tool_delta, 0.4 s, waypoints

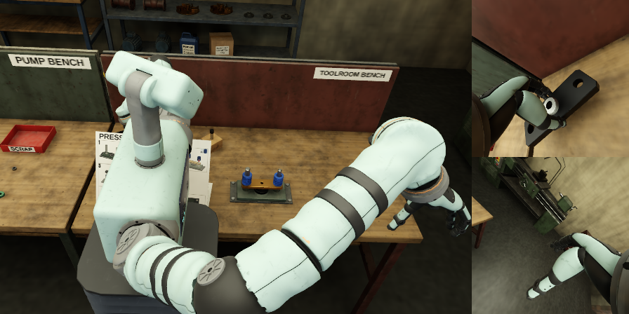R 330 466 363, 0 100 0, 100 0 0, 81, tips 13 -10 103, 18 89 104, 3 90 105. L -436 1025 1284, 0 100 0, 49 1 -87, 46, tips 11 -10 105, 17 -68 106, 3 -69 105. Base. Camera 1083, 3 67 74, 100 -4 0

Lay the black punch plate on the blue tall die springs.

R499501500500500500500 L513493466499500444485t503462488i500524495m500514497 B500500500
